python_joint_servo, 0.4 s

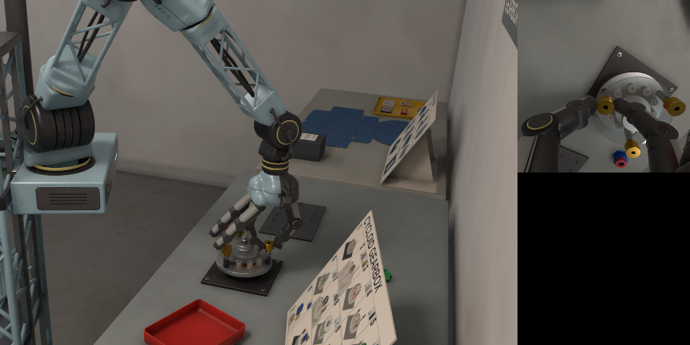R joints 60 37 50 125 -46 39 -164, 552 -171 102, 0 0 -100, -99 -11 0, 20, tips 0 -20 176, 30 126 155, 0 23 180, -30 126 155. Torso joints 543. Camera 333 -1448 792, 13 92 -37, 99 -12 5
arm.servo_j([1.044, 0.637, 0.865, 2.176, -0.799, 0.689, -2.864])
arm.gripper.move(0.020)
arm.move_thumb(0.000, -0.020, 0.176)
arm.move_index(0.030, 0.126, 0.155)
arm.move_middle(0.000, 0.023, 0.180)
arm.move_ring(-0.030, 0.126, 0.155)
torso.move(0.543)

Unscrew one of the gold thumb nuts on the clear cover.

arm.servo_j([1.057, 0.638, 0.877, 2.178, -0.804, 0.695, -2.826])
arm.gripper.move(0.007)
arm.move_thumb(0.000, -0.019, 0.176)
arm.move_index(0.030, 0.126, 0.156)
arm.move_middle(0.000, 0.023, 0.181)
arm.move_ring(-0.030, 0.126, 0.156)
torso.move(0.542)
